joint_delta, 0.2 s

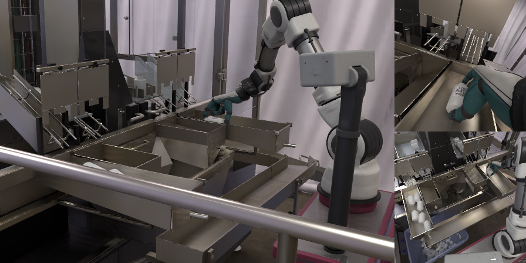R joints 15 32 -30 110 90 54 -98, 822 -349 14, 17 33 -93, 98 -4 17, 47, tips 16 6 124, 15 90 126, 6 45 63, -10 43 55. Camera 71 1223 441, 45 -86 -26, -88 -47 3

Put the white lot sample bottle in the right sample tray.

R502505503504510498487485t501523498i502478499m500500500r500499501
